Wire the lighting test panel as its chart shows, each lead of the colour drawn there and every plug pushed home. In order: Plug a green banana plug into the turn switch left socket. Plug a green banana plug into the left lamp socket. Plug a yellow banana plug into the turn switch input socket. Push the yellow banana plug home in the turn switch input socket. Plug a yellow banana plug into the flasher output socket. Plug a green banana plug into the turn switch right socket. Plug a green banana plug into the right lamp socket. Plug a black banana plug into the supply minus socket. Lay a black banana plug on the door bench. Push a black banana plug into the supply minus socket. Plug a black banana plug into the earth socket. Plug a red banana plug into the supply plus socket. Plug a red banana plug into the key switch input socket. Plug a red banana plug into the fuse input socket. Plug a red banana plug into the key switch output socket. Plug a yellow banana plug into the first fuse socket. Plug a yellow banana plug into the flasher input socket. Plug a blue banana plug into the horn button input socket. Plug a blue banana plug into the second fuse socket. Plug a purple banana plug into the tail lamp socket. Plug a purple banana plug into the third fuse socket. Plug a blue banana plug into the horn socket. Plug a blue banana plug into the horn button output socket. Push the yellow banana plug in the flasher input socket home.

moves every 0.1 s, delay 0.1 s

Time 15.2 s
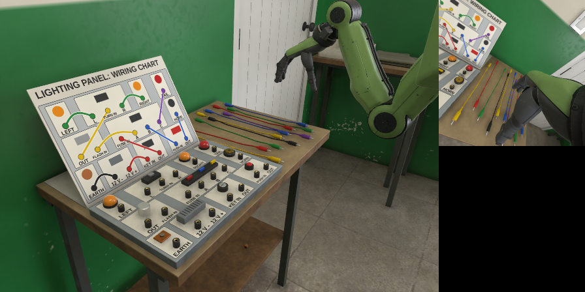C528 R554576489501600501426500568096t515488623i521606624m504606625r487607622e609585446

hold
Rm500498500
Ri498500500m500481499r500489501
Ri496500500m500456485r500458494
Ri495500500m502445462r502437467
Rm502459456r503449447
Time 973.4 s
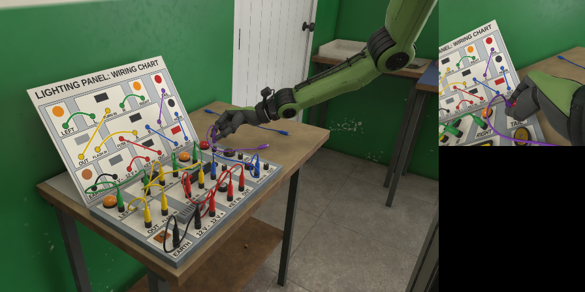C528 R497611474432559456447502585001t516536624i517558626m506546562r490544555e605546459

R500504500
R500504500
R500503500t501511496i501487495
hold
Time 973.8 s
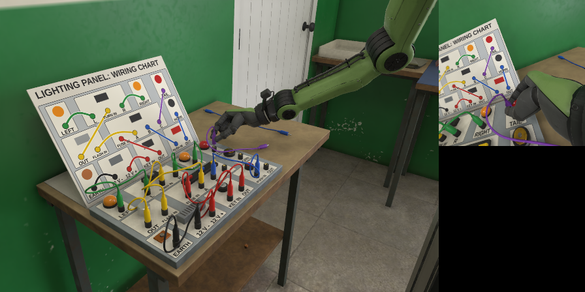C528 R497612475432560457447502585000t517537624i517558625m506546562r490544555e604546459

Rt501514495i502485494
Rt501517494i503483493
Rt501520492i503480492
R500501499t501522491i503478490
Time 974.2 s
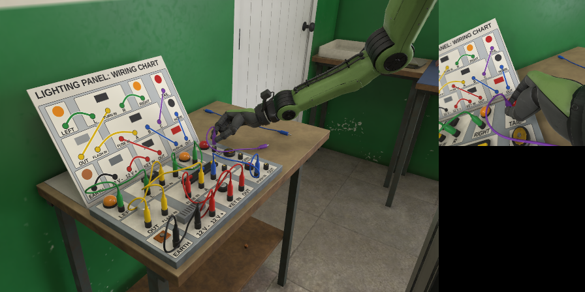C528 R497612475432560457447501585000t517536624i517557625m506546562r490544555e603546458

Rt502526489i505474488
R500502499
R500502499
R500504499i504474487
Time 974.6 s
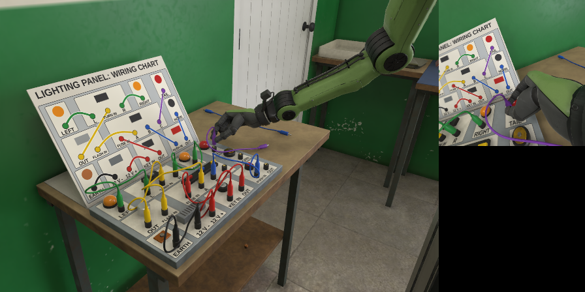C528 R497612475432560457447501585000t516537624i517557625m506546562r490544555e603546458

R500506499
R500506499
R501507499
R501508499
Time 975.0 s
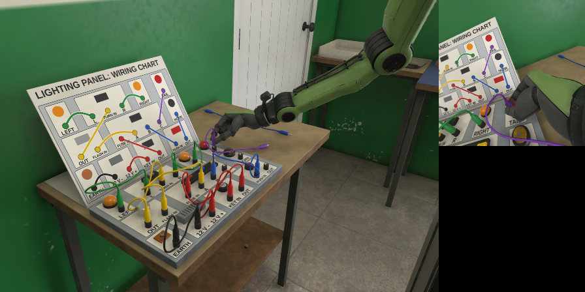C528 R497613474432559457447501585000t517537624i516557625m506546562r490544555e602546458

R501509499
R502511499
R501509499
R501509499
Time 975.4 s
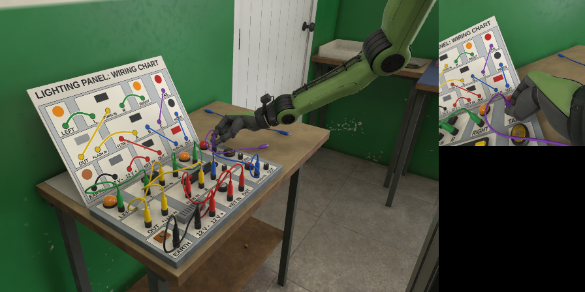C528 R497615474432559457447501585000t517537624i516557625m506546562r490544555e601547457

R501510499
hold
hold
R501510499499501498500
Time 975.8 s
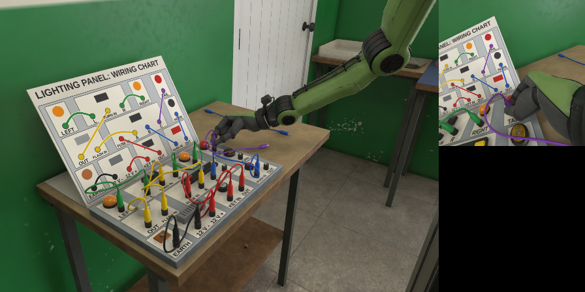C528 R497615474431559457447500585000t518537624i517557625m506546562r490544555e600547457

hold
R501510499
R501511499
hold
hold
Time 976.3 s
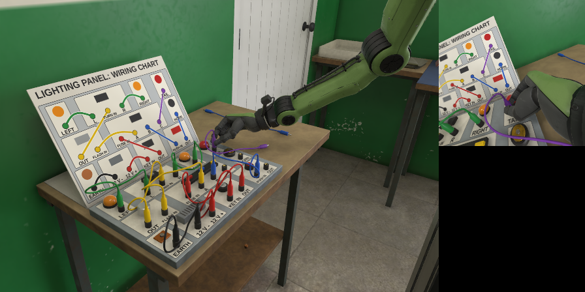C528 R497615475431558457447501585000t519537624i517557625m506546562r490544555e600547457

R501509499
R501508499
R501506499
R501504499500500498500
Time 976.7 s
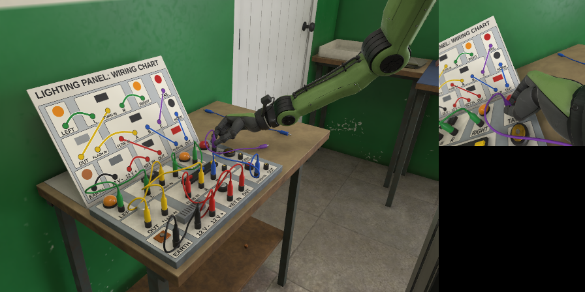C528 R497615474431558457447501585000t519537624i517557625m506546562r490544555e600547457

R501503499
R501501499
R501500499
R501500499
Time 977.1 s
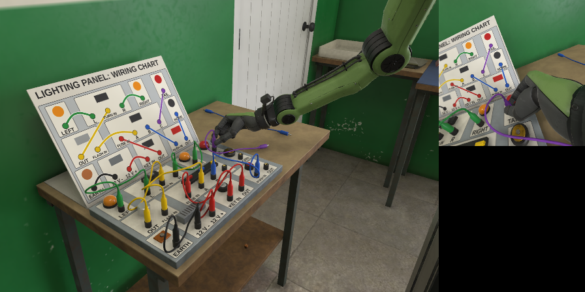C528 R497615474432559457447501585000t518537624i516557625m506546562r490544555e601547457

R501500499
hold
hold
Rt501513495i502486495
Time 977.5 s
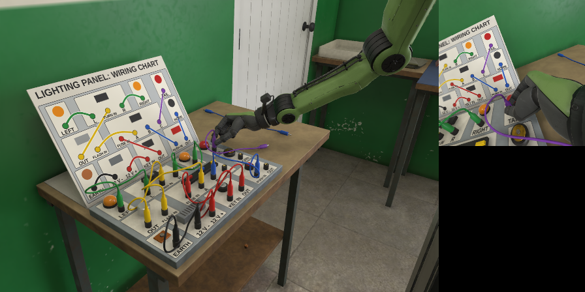C528 R497615474432559457447502585000t517537624i516557625m506546562r490544555e602547457

Rt501500500i500499500
Rt500498500i500501500
Rt500497500i500502500
Rt500497500i500503500
Rt499495500i499505500m500500502r500499502
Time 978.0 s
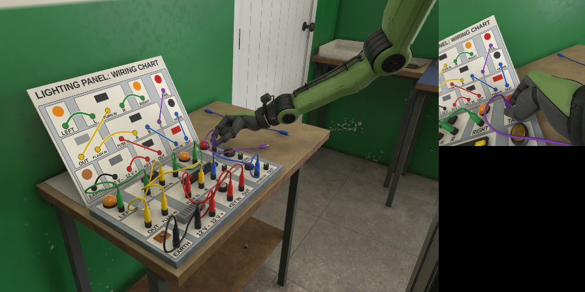C528 R497615474432559457447502585003t517534624i516560625m506546562r490544555e602547457

Ri499506499m500497504r500497506
Rt498497500i499503500m500498508r500497506
Ri500501500m500499504r500498507
Rt499499500m500500503
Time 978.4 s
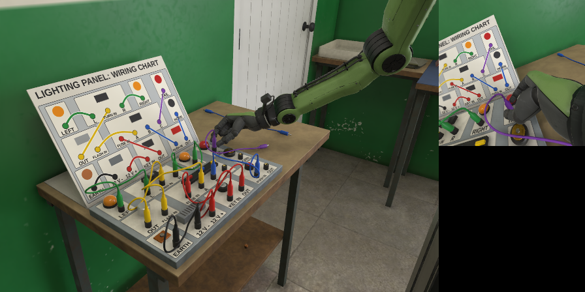C528 R497615474432559457447502585010t516530624i515565625m507543567r490541560e602547457

Rm500500502r500500504
hold
Rm500500502
Rm500500502
Rm500500502
R500499501m500500502
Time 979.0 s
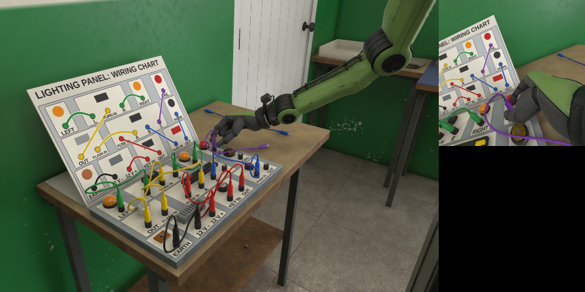C528 R497615474432559457447502585010t516529624i515565625m507543571r490540566e602547457

R501497502501499501500m500500502
R504492505502497502500
R508485508503496504500m499501501
R513478510504493505500
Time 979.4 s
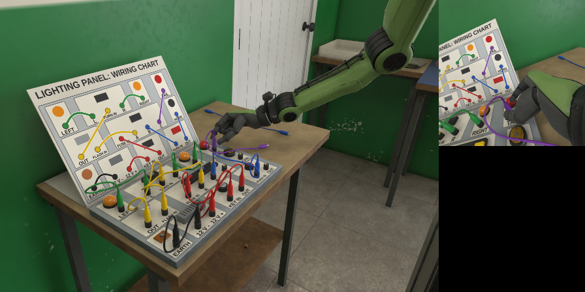C528 R498612476432559456445499584010t516529624i515565625m507543573r490540566e603546458

R516473510506491505500
R518472510509490501500
R520475510511492495500
R521481509512493490500
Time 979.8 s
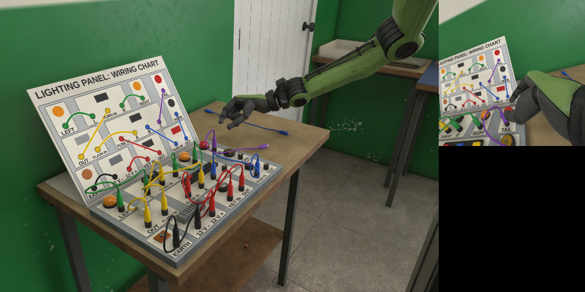C528 R506601480436562455435488575011t516529624i515565625m506544574r490540566e613540468

R523487509513495488500
R524493509512496487500
R524497509512497486500
R525499509512499486500
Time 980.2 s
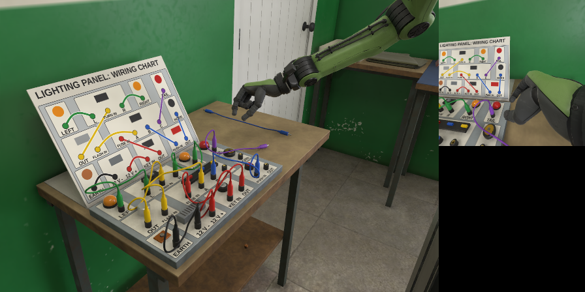C528 R516598484452580464428488568011t516529624i515565625m506544574r490540566e622529479

R527501510511500485500
R529503511511501485500
R530504510511501485500
R531505510511502485500
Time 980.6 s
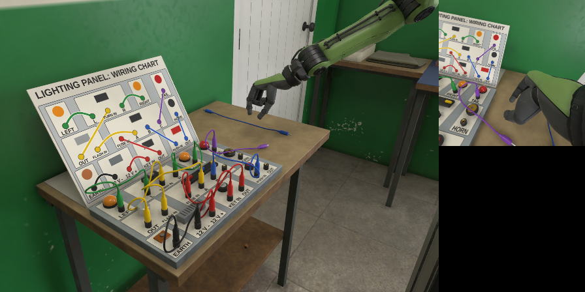C528 R528600489471593478426493567011t516529624i515565625m506544574r490540566e626520486

R533505511510503485500
R533504512510504485500
R534503512510505485500
R534503511510506485500
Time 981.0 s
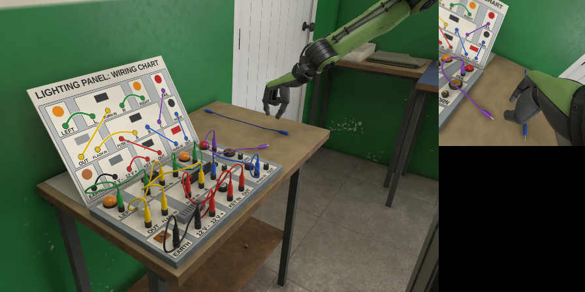C528 R542602494492600494429499570011t516529624i515565625m506544574r490540566e629515489

R535503511510507485500
R535502511510508485500
R536502511509509485500
R536502511509509486500
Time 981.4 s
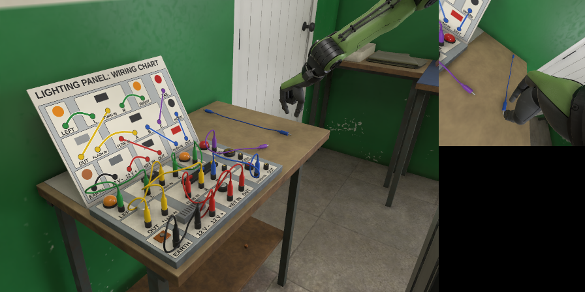C528 R558604500515599507437504578011t516529624i515565625m506544574r490540566e631512490

R537501512508509486500
R537500512508510486500
R537500512508511486500
R536500512508511486500
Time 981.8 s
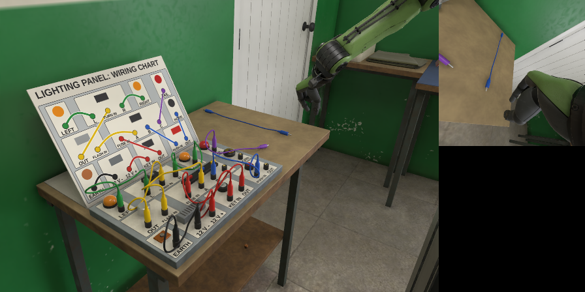C528 R575604506536592515450505586011t516529624i515565625m506544574r490540566e633513488

R535500512508511486500
R534501512507512487500
R534502512507512487500
R535503511507513488500
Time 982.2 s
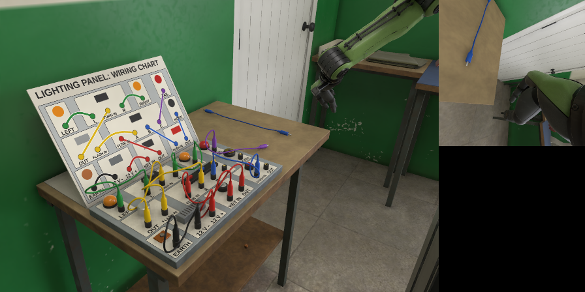C528 R592605512556581517467504594011t516529624i515565625m506544574r490540566e635516486

R534505510506514489500
R531508509505514490500
R528510507504513491500
R523511505503512492500
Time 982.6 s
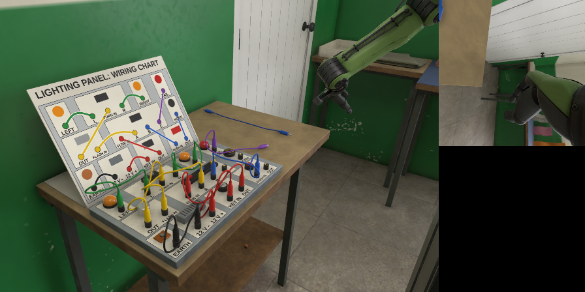C528 R607608516571570510486499599011t516529624i515565625m506544574r490540566e634521481

R518511503503510494500
R513509501502508497500
R509506501501505498500
R505503500
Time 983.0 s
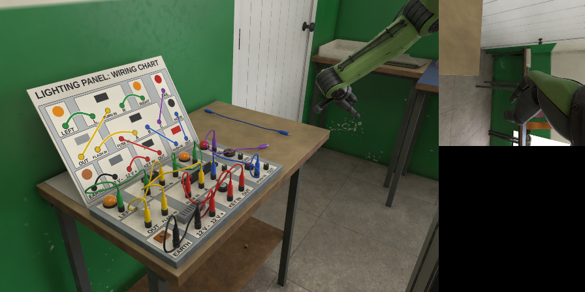C528 R615612517577564502500497600011t516529624i515565625m506544574r490540566e632526477

R502501500500501500500
hold
hold
hold
B500500506
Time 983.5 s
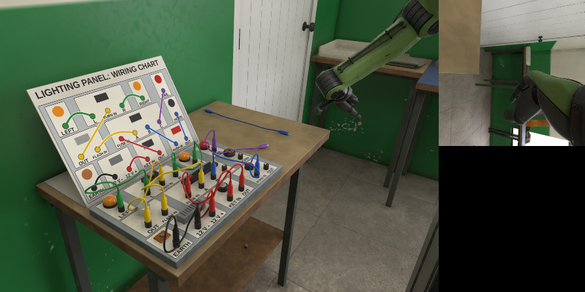C528 R616612517577564501502496600011t516529624i515565625m506544574r490540566e631527477

B500500518
B500500532
B500500544
R498499500 B500500555
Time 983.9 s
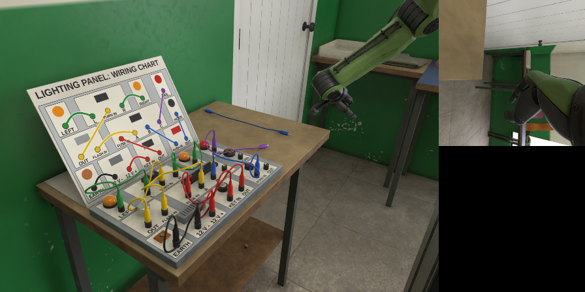C528 R609612517577564505497496600011t516529624i515565625m506544574r490540566e627527477

B500500564
B500500570
R500500499 B500500574
B500500577
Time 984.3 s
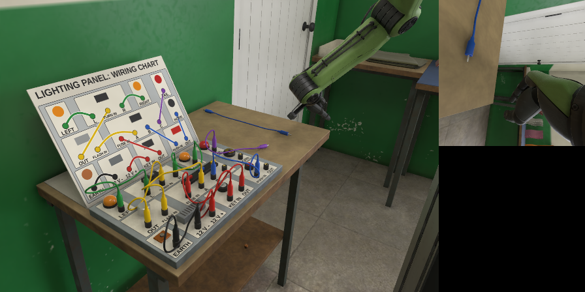C528 R584612513575564519479496598011t516529624i515565625m506544574r490540566e609527477

B500500577
B500500574
R500499500 B500500569
B500500562
